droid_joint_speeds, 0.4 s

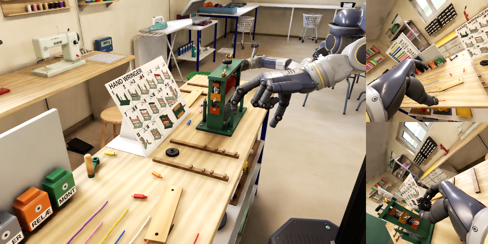R joints 79 54 -47 37 125 -89 -9, 472 -502 163, 27 96 -3, 96 -27 0, 38, tips 15 20 124, 23 72 125, 5 74 126, -10 43 56, -22 42 51. L joints 88 80 -60 115 68 -64 24, 490 363 316, 42 0 -91, -91 0 -42, 86, tips 15 4 124, 24 -97 125, 6 -98 126, -10 -40 66, -21 -39 59. Torso joints 605. Base. Camera 602 956 600, 8 -88 -47, -100 -9 0

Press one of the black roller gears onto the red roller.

[0.00, 0.00, 0.00, 0.00, 0.00, 0.00, 0.00, 0.76, 0.000, 0.000, 0.000, 0.000, 0.000, 0.000, 0.000, 0.000, 0.000, 0.000, 0.000, 0.000, 0.000, 0.000, 0.000, 0.00, 0.00, 0.00, 0.01, 0.00, 0.00, 0.00, 0.10, 0.000, 0.000, 0.000, 0.000, 0.000, 0.000, 0.000, 0.000, 0.000, 0.000, 0.000, 0.000, 0.000, 0.000, 0.000, 0.000, 0.032, 0.208, -0.136]
